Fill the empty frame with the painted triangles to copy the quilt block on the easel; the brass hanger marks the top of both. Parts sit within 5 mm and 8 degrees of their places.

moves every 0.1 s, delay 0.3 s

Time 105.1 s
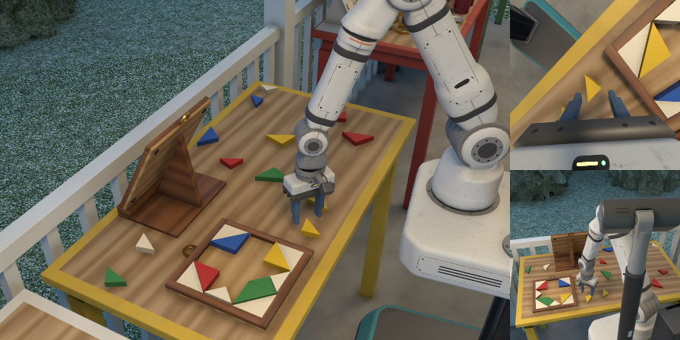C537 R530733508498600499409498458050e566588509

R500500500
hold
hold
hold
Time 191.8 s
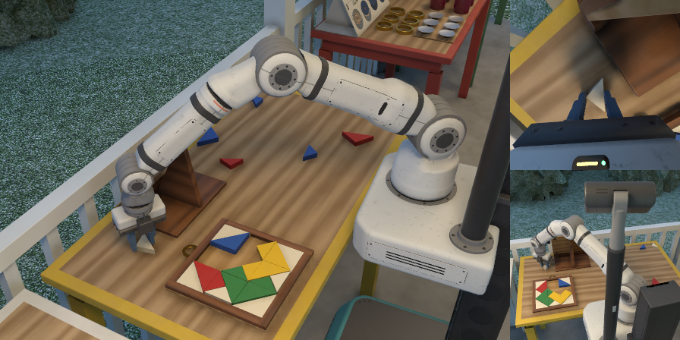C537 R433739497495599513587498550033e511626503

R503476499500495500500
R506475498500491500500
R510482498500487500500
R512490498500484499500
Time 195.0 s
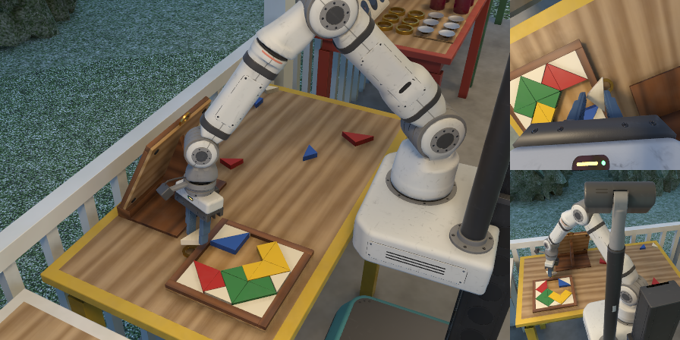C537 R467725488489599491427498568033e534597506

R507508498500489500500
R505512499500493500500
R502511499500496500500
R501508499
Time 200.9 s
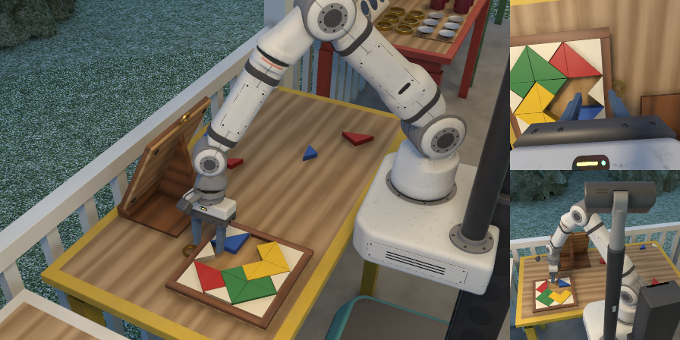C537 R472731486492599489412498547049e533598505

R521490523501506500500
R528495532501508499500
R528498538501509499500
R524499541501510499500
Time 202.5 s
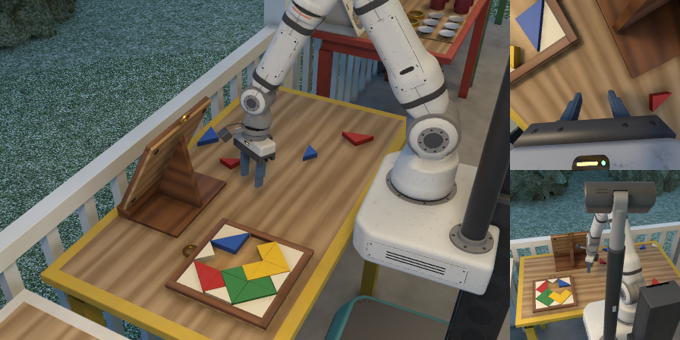C537 R498725545492600496442498581049e549586536

R505500547501510499500
R505501546501509499500
R504500546501509499500
R504498545501509499500
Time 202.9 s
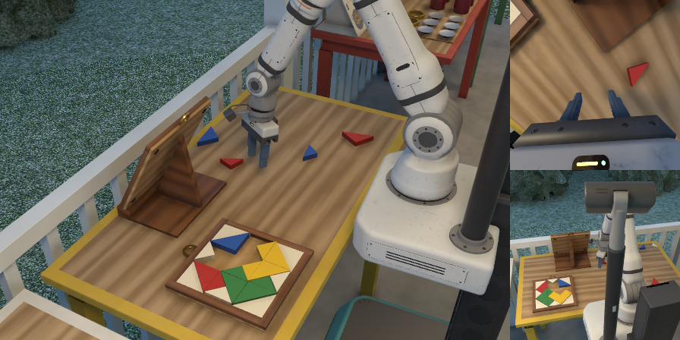C537 R501725564492600498452498588049e551587543

R505498545501509499500
R505499545501509499500
R505499546501509499500
R505498547501509499500
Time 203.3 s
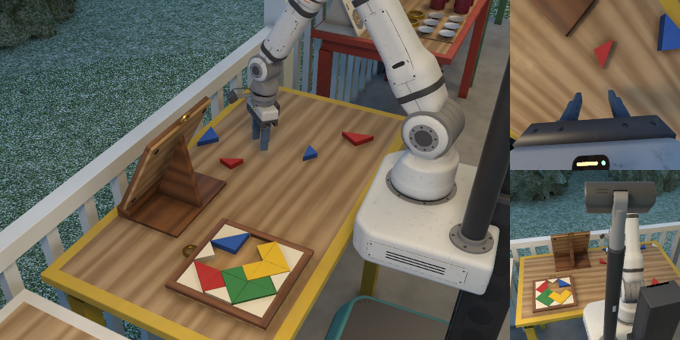C537 R503724586494600499466498594049e552590555

R505499547501509499500
R506500546501509499500
R506502545500509499500
R505502545500509499500
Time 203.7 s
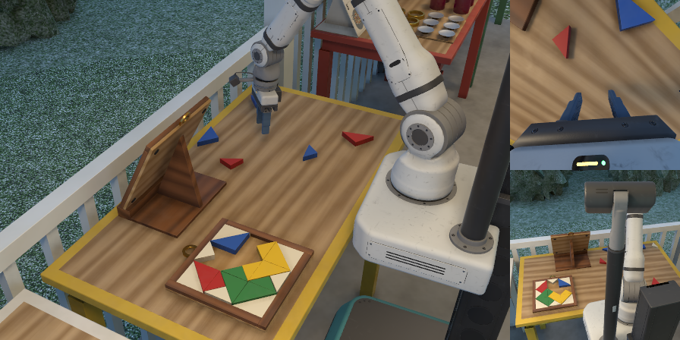C537 R506724607495600501480498598049e553595565

R504502546501509499500
R504500545501509499500
R502499545501508499500
R500499546500508499500
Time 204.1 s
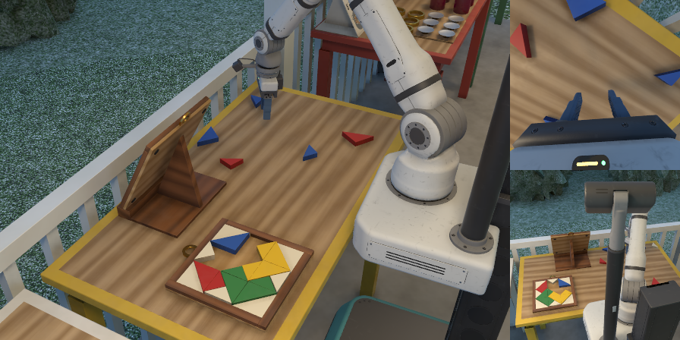C537 R509725626497600501493499600049e554602575

R499499546500509500500
R500499546501509500500
R502500546501509499500
R503501546500509499500
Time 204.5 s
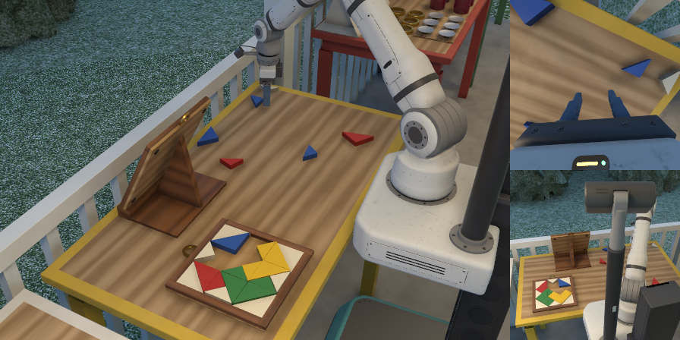C537 R509724646498600501506499600049e554611585

R505502546500508499500
R505503546500508499500
R502505546501509499500
R500509542501508500500
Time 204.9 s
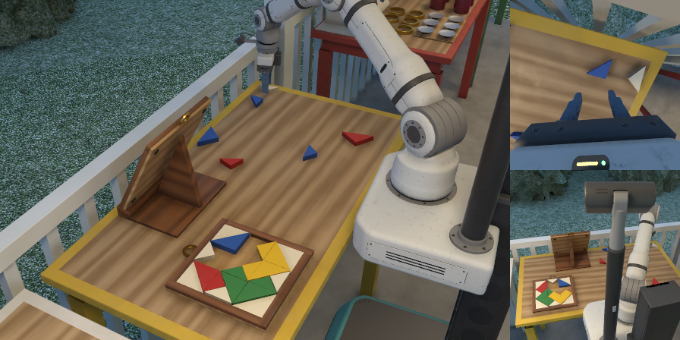C537 R511725666500600501519499598049e554625596

R500516526500505500500
R501522511
R501519503501501500500
R501512501
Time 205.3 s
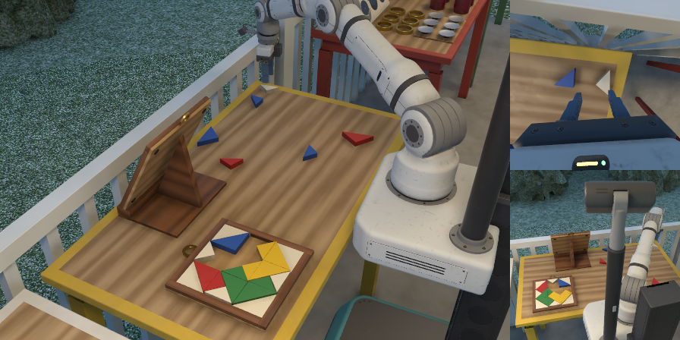C537 R512728685501600501531499595049e554645605

R500505500
hold
R500500500
hold
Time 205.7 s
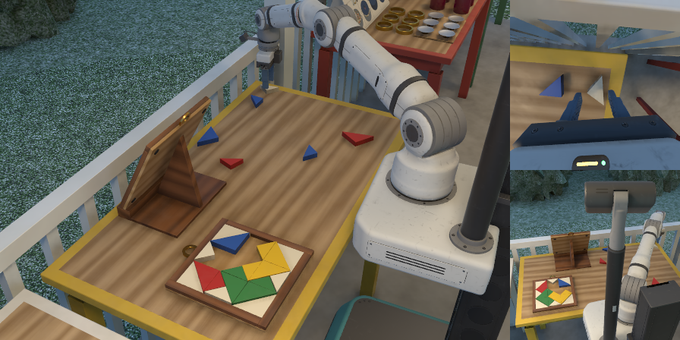C537 R512735686501600502532498595049e553649606

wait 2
R500501500500500500503
R500504500500499500495
R500506500
R500507500500500500490
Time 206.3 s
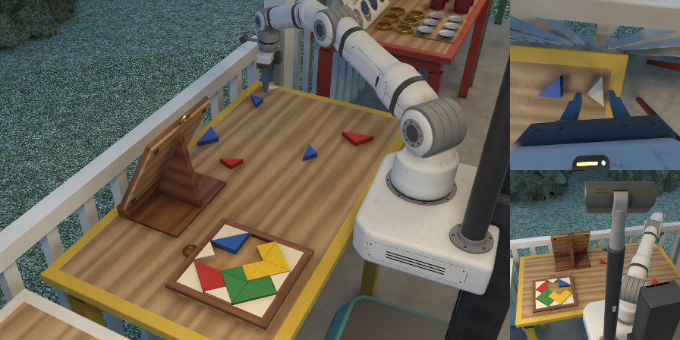C537 R512735686501600502532498595052e553649606

R501506500
R501505501
R501503501
hold
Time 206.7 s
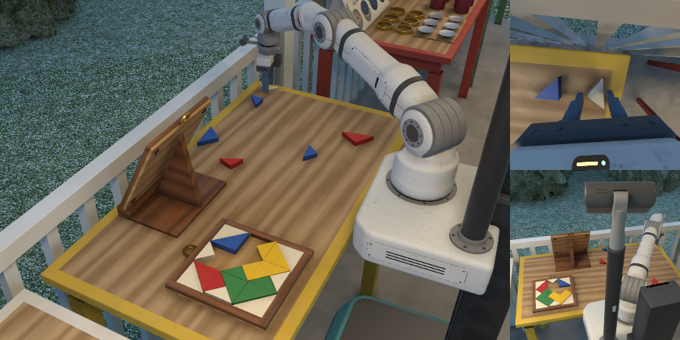C537 R512738686501600502531498595042e553651607

hold
R500500500500500500487
hold
hold
hold
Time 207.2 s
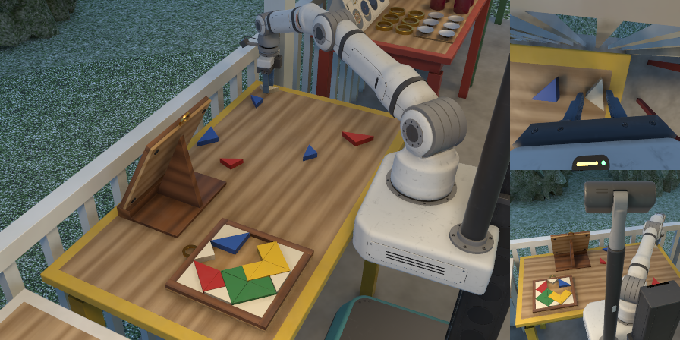C537 R513739686501600502531498595042e553652607

hold
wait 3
R500496499
R501492499
R501486499
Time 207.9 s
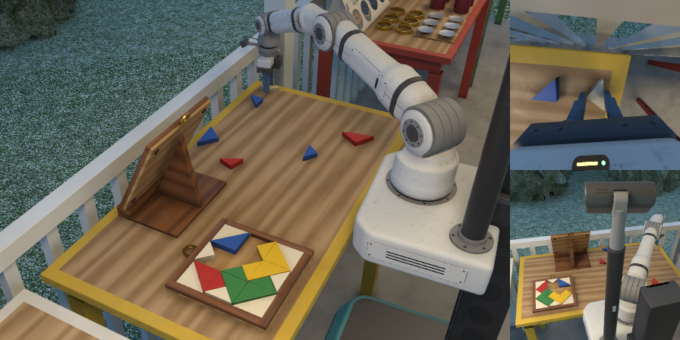C537 R513739687501600502531498595033e553652607

R501481498
R500474492
R499473482
R498481469500501500500
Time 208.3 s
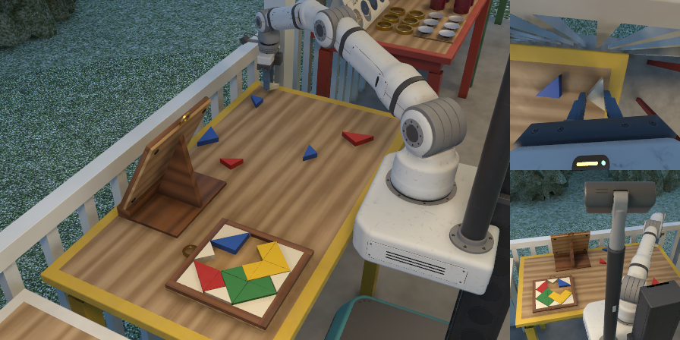C537 R513735686501600502531498595033e554649606

R498493458
R498498453
R499499453499501500500
R498499453499502500500
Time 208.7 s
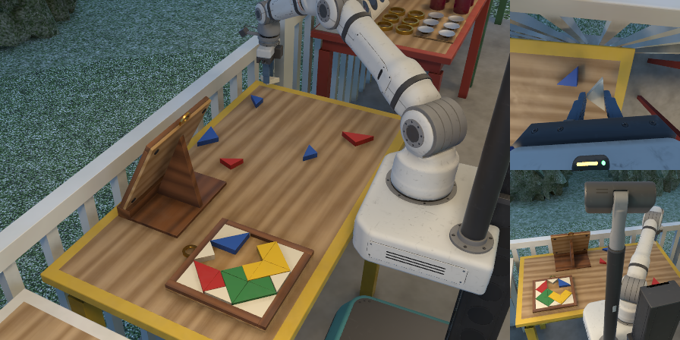C537 R512726674501600502532498595033e554629599

R497499453
R497499452500501500500
R498500452
R499499452499501500500
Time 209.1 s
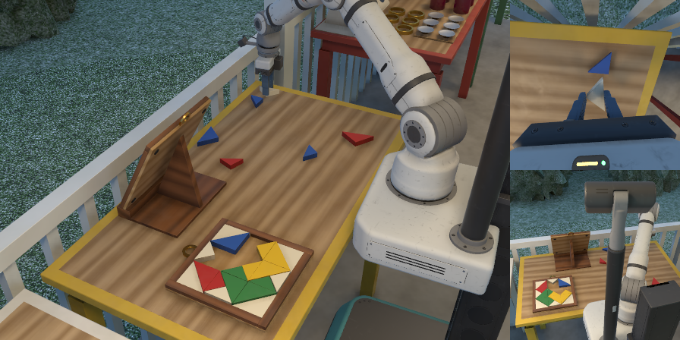C537 R511726653501600502534498594033e553614588

R498498452499502500500
R498497452
R497497453500501500500
R496499453
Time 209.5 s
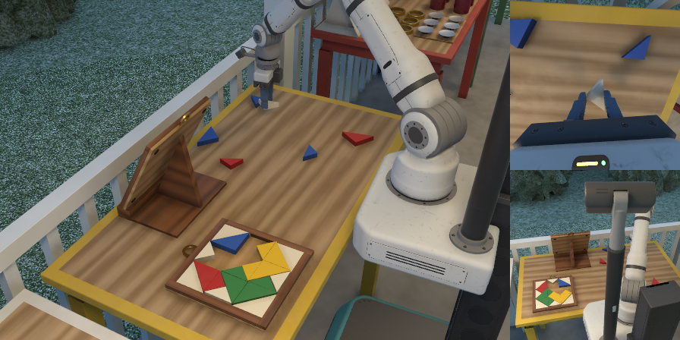C537 R510726635501600502535498593033e553606580

R496500452499501500500
R497500452
R498500453499501500500
R499500453500502500500
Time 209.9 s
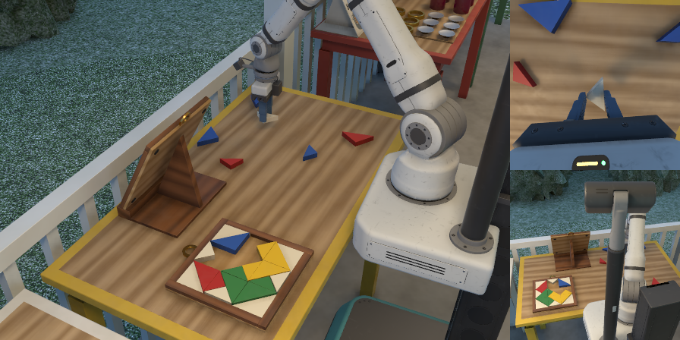C537 R508725612501600502537498593033e552596566

R499500453
R498501453499501500500
R498501453499501500500
R497500452
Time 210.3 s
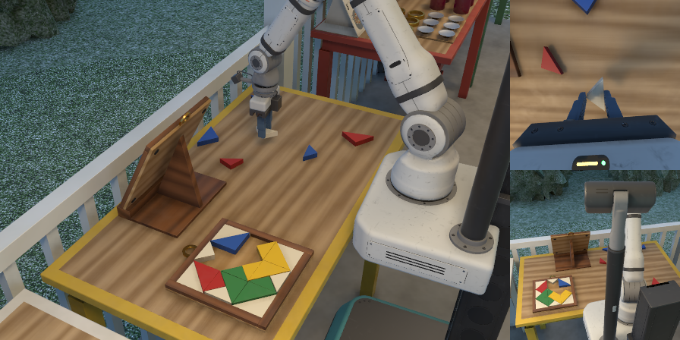C537 R507725591501600502539497592033e551591556

R497499451500501500500
R498500453499502500500
R499501454
R499500454499501500500
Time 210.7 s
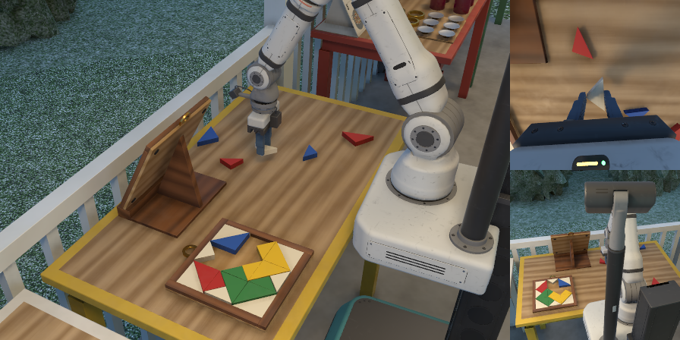C537 R506725570501600502541497591033e550588545

R498499452500501500500
R498499452
R498498452499501500500
R498498453499502500500
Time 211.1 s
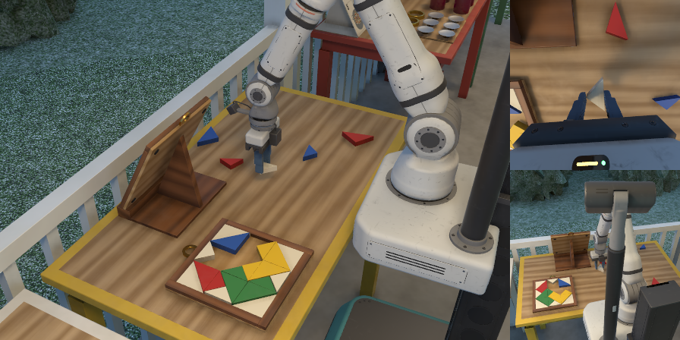C537 R505726550501600502543498590033e550586535

R498499453
R498500452499501500500
R498500451499501500500
R498499452
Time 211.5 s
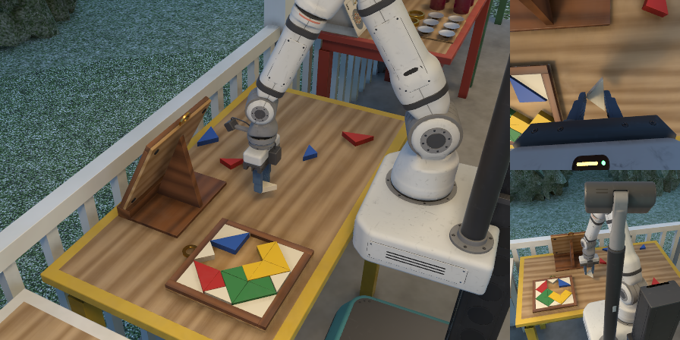C537 R504725529501600502545497589033e550584524

R497499454500501500500
R497500456499502500500
R497502460
R498508472
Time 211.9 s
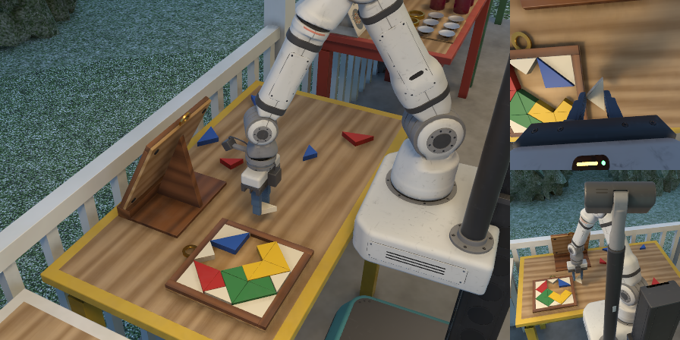C537 R503725508501600502546497589033e549585513

R499514484
R499514494
R499510499
hold
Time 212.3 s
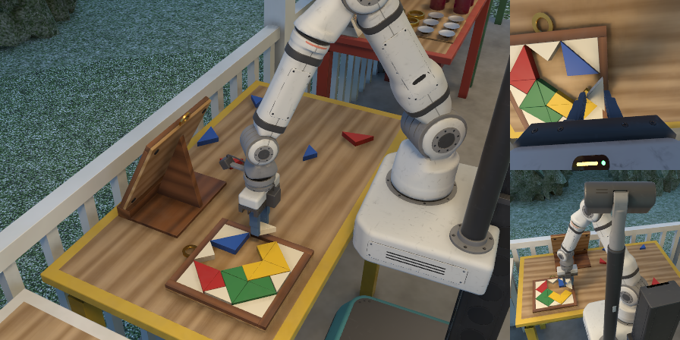C537 R502728496502600501547498588033e546587506

R500501500
hold
hold
hold
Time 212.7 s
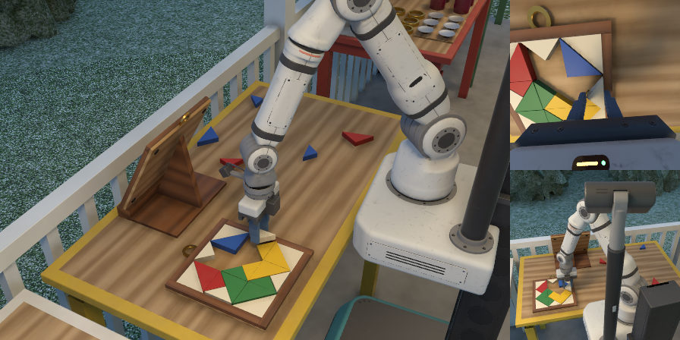C537 R502731495501600501547498588033e544589506

R500501501
R500503501
R500504501
R500502501
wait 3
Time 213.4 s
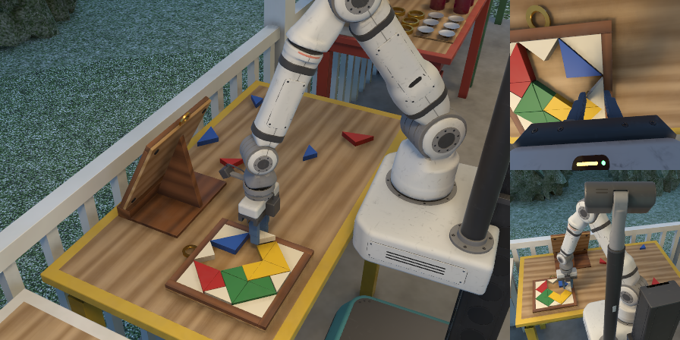C537 R502732496501600501547498588033e543590506

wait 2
R500500500
R500501500
R499502500
R499503501
R500504501
R500504500
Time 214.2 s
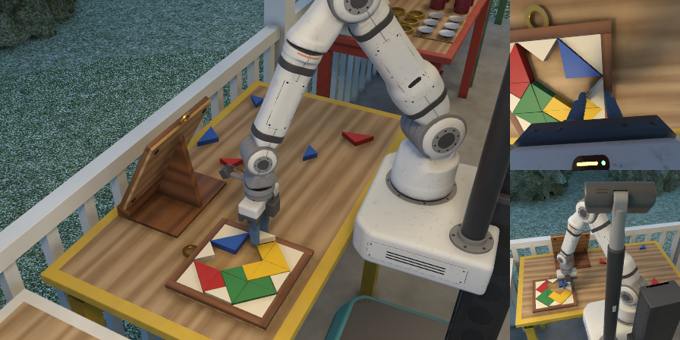C537 R502733496501600501547498588033e542590506

R499504500
R499503500
R501502500
hold
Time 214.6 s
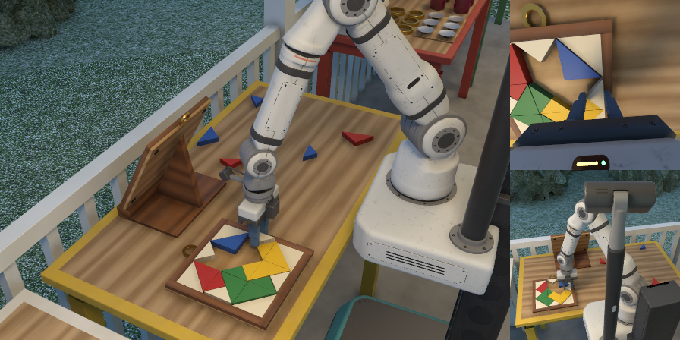C537 R502734496502600501547498588033e541591505

R502500500
hold
hold
hold
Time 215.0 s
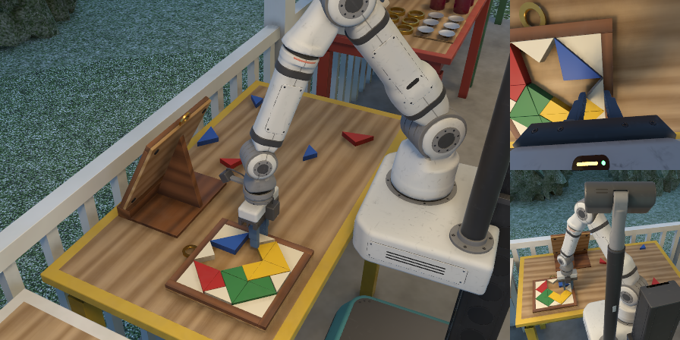C537 R502735496501600501547498588033e541591505

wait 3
R500500500501501500516
hold
R500500500500500500500
hold
hold
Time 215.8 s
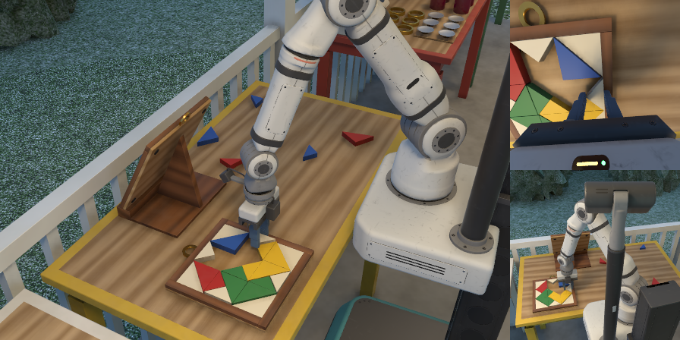C537 R502735496501600502548498588039e541591505

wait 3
R501497500
R501493500
R500488499
R500487499
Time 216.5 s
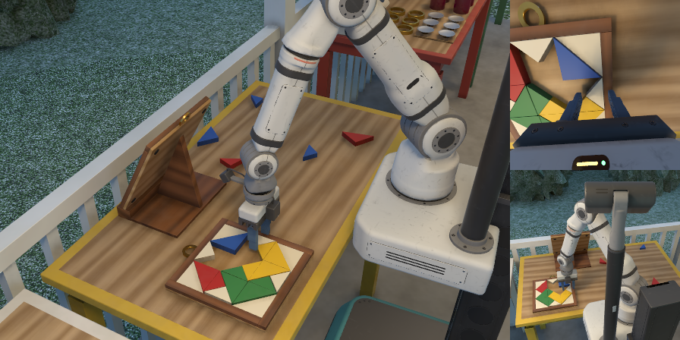C537 R502735496502600502547498588049e541591505

R500491500
hold
hold
hold
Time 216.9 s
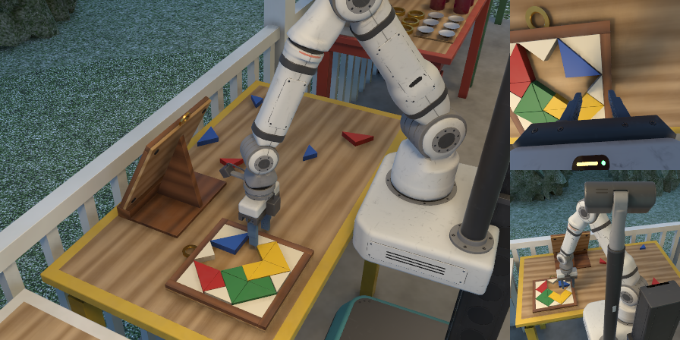C537 R503730496501600502547498588049e545588506

R500496500
R501491502
R504489508500496500500
R507490515500492500500
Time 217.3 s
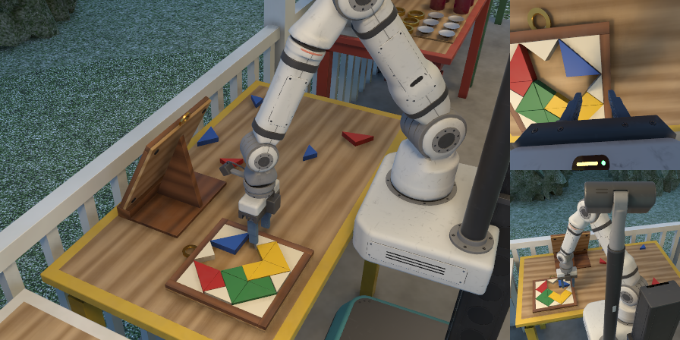C537 R502730496501600502547498588049e545588506

R510494524500487500500
R512498531500484500500
R514500534500482500500
R514500535500482500500
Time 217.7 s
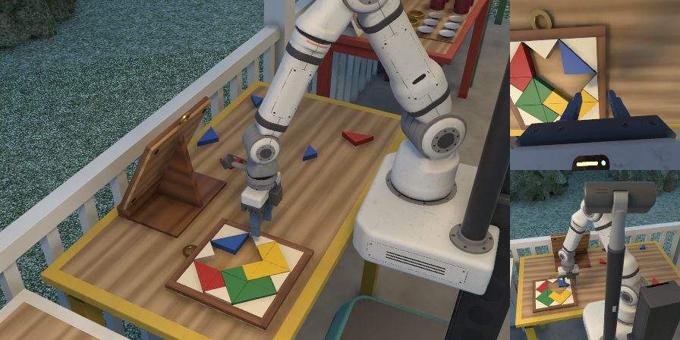C537 R504726501501600502540498592049e550585510

R514500536501482500500
R515500536501482500500
R515500535500482500500
R515500535500482500500
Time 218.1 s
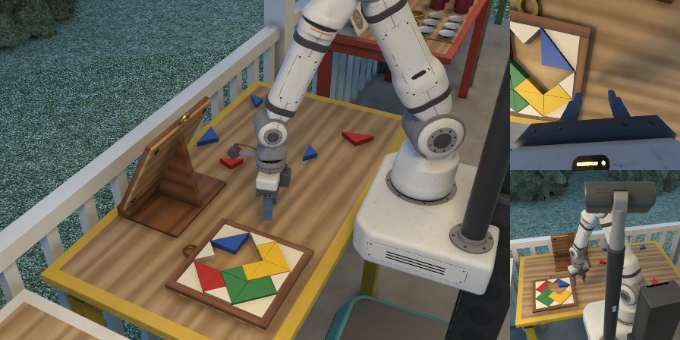C537 R510726515501600501514499599049e553583518

R515500534501482500500
R514500533501482500500
R513500534501482500500
R512500535501482500500
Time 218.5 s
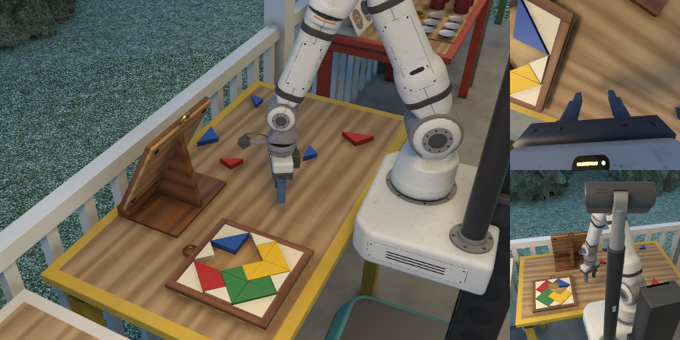C537 R517726531500600501487499599049e556581526

R513500535501482499500
R513500536501482499500
R513500535500482500500
R514500534500482500500
